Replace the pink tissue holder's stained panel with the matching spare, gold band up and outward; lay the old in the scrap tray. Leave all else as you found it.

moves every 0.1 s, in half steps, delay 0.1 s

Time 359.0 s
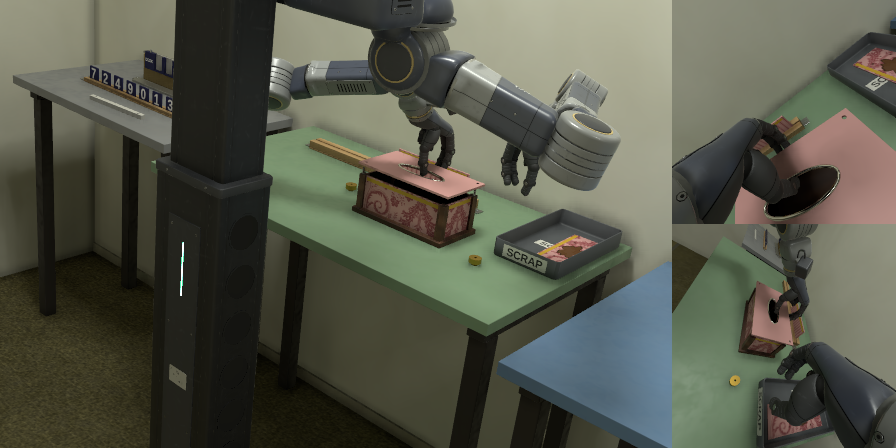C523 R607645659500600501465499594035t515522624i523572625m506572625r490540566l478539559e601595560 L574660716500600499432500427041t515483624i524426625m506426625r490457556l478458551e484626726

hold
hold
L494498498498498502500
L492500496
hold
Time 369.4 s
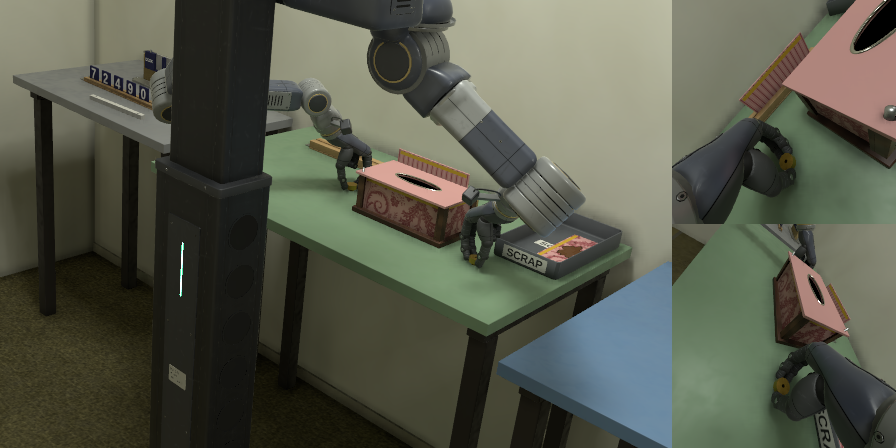C523 R593685660500600500465501594019t516530624i523564625m506565625r490540559l479540554e593615563 L533685747500600499414500450019t515470624i524436625m506436625r490460559l479460554e435634713

R498466498500494500500 L498466498
R500448498500484500500r499501499l500501499e522470503 L498448498500498500500t501490498r500499499l500499498
R500426500500464500500e535458514 L498424498500492500500
R500410500500444500500e544454530 L500406498500488500500
R498404504500434502500r500501499l500500499e548454543 L500398492502486500500r499498499e512476535
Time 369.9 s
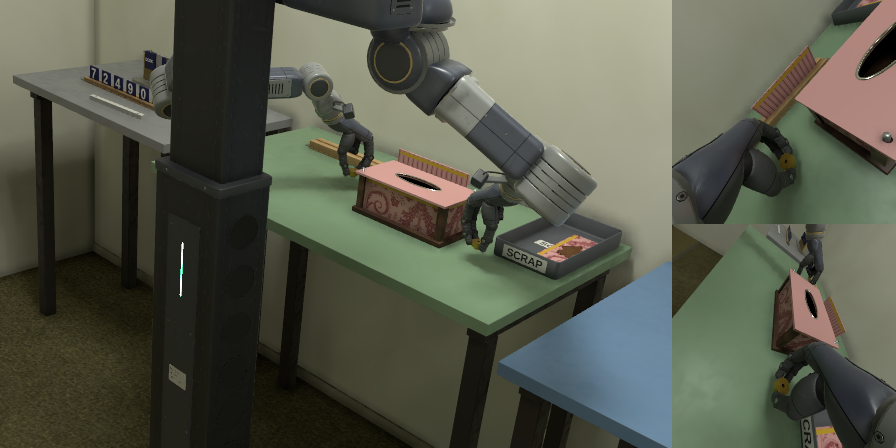C523 R593674660501600500453501588019t516530624i524563625m506565625r490541557l478541552e598609564 L533674746500600500415500447018t515470624i524436625m506436625r490458556l478459551e435632715

R499410510500434502500e549456557 L501402480500486500500
R500426530500434500500e551462583 L503424452500486500500
R501446554500436500500e550466613 L508452421500484500500
R502468580500440502500e542474640 L511480407500486500500
R503488596500444500500e525482653 L511496407500488502500
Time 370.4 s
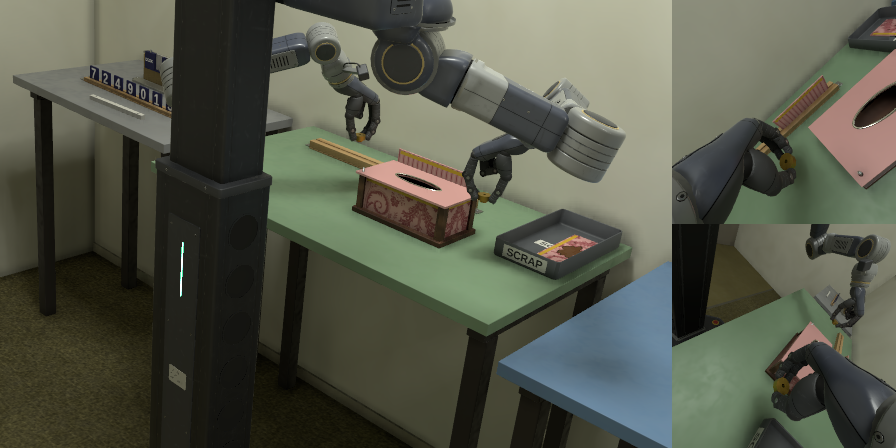C523 R593653667500600500410500545019t516530624i524563625m506565625r490542556l478542551e611598583 L534652737501600500423501436018t515470624i524436625m506436625r490457556l478458551e440629721

R502500600500446500500e507484656 L508502419500490502500
R501502596500450500500 L504502436500492500500
R500500580500460498500 L502502456
R499500562502468498500 L500500472500498500500
R498500542502478498500 L499500486
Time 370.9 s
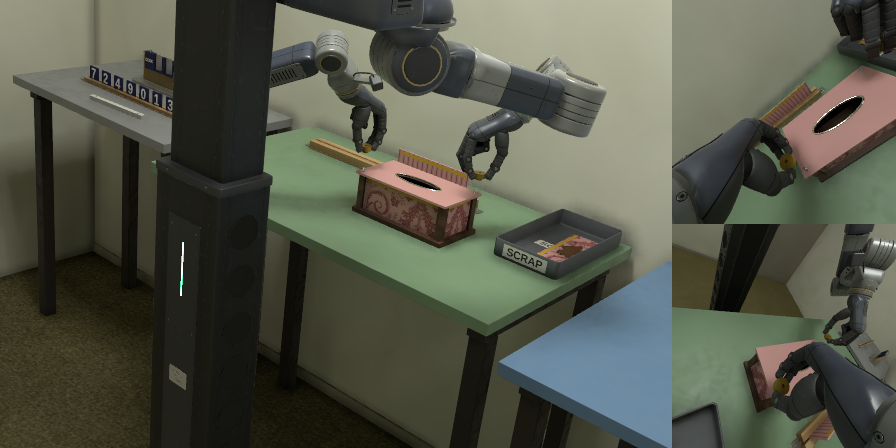C523 R595652694499600500400499495019t516530624i524563625m506565625r490542556l478542551e610593626 L537652717500600501429501430018t515470624i524436625m506436625r490457556l478458551e450635719

R499500524500488498500 L500500494
R501500510500494498500
hold
hold
R500498496
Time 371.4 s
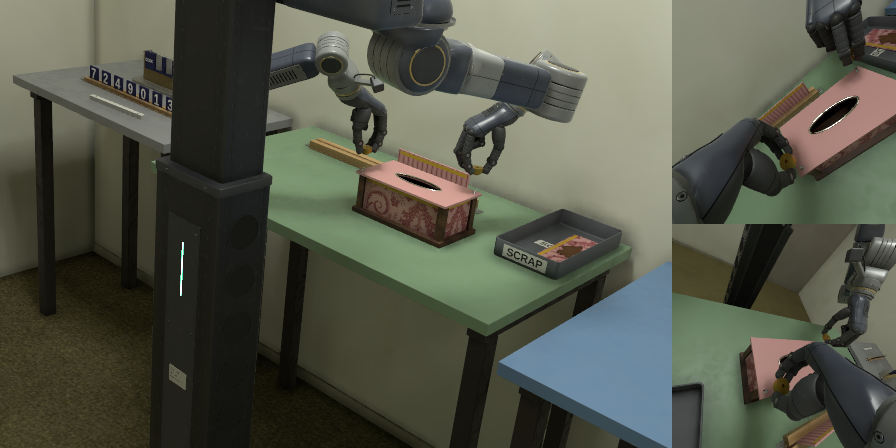C523 R595652699500600500401500486019t516530624i524563625m506565625r490542556l478542551e608592632 L537652716500600501429501429018t515470624i524436625m506436625r490457556l478458551e450635719

hold
hold
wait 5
R498500498 L498502498
R500504498 L498506498
R500508496 L498508496498500500500
